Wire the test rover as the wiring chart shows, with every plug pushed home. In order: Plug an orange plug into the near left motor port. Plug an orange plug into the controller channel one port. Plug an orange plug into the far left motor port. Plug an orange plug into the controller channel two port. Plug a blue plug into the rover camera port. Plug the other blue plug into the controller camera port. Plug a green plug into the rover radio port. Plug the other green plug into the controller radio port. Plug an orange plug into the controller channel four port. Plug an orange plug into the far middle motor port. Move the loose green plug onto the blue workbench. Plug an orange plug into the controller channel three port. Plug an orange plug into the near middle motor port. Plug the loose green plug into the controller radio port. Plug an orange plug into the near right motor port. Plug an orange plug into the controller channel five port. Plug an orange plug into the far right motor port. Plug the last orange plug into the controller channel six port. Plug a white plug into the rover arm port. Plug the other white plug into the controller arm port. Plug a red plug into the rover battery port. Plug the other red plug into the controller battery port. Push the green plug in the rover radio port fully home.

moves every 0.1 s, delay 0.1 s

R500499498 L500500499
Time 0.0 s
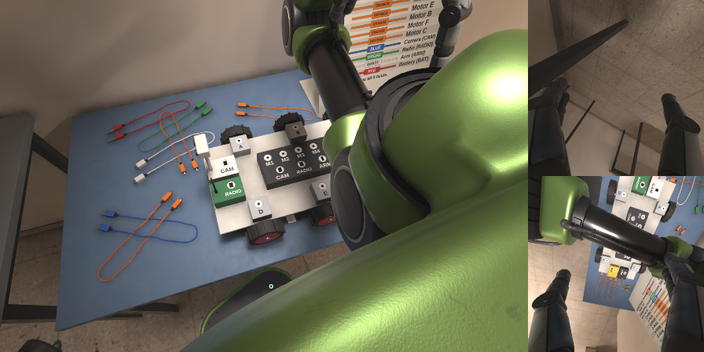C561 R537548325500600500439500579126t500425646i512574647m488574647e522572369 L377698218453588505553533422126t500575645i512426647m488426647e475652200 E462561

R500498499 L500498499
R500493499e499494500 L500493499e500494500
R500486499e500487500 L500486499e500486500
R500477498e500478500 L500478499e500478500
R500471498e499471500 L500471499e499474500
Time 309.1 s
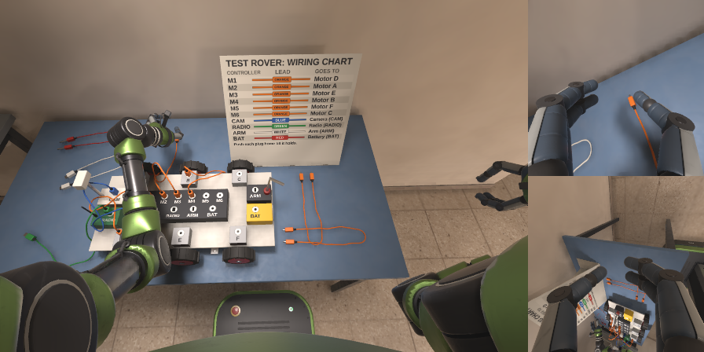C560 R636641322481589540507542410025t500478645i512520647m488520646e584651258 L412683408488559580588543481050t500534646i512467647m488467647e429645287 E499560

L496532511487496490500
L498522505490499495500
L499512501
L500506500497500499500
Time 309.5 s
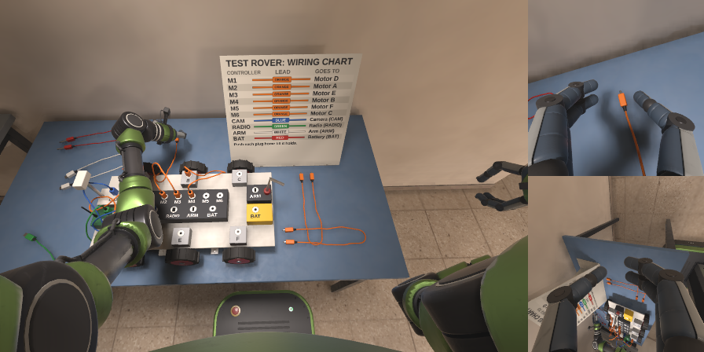C560 R636641321481589540507542410025t500478645i512520647m488520646e585651258 L411694412492571570594529480050t500534646i512467647m488467647e426639295 E499560

hold
hold
L499500499
L499500499
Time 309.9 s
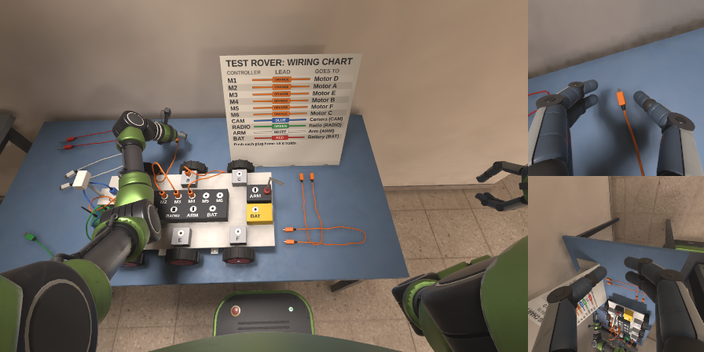C560 R636641321481589540507542410025t500478645i512520647m488520646e584651258 L411695413493573568594529480050t500534646i512467647m488467647e426639296 E499560

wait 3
L500505498t500491500i500509500m500509500
L500512498501500500500t500488500i500513500m500513500
L501520498t500488500i500513500
L501524498t500493498i500507498m500506498
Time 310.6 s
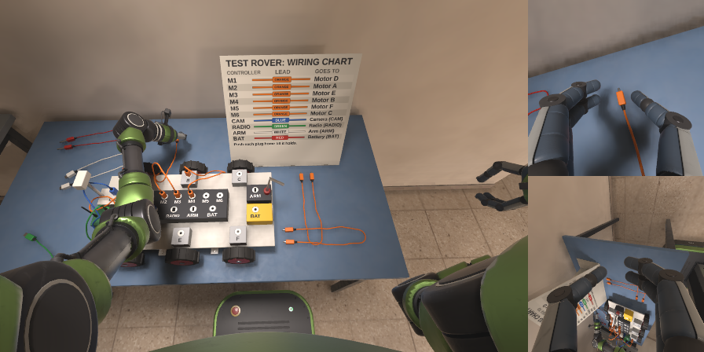C560 R636641321481589540507542410025t500478645i512520647m488520646e584651258 L411697412492572569594529480033t500525646i512475647m488476647e425638296 E499560

L501525498t500497500i500503500m500503500
L500523498t500493498i500506498m500506498
L499518498t500486495i500512497m500512497
L499512499t500498500i500502500m500502500
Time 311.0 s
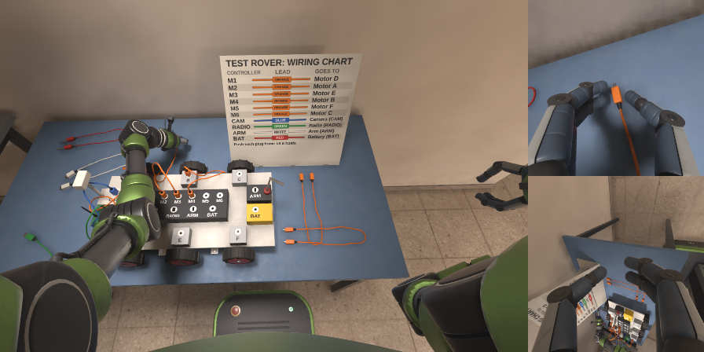C560 R636641321481589540507542410025t500478645i512520647m488520646e585651258 L411705412493572569594529480019t500518644i512482646m488482646e425637298 E499560

L499507499t500505502i500496501m500496501
Lt500510504m500493502
Lt500506502
Lm500498501
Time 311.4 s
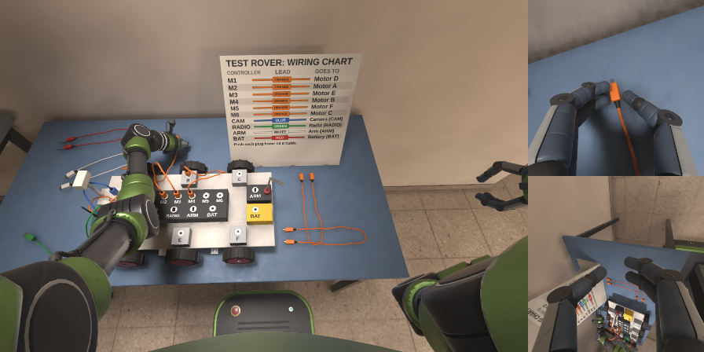C560 R636641321481589540507542410025t500478645i512520647m488520646e584651258 L411708412492572569594529480019t500518645i512482646m488482646e425637299 E499560

L500501498500501500500t500496500i500504500m500504500
hold
Lm500505500
Lt500496500i500504500m500505500
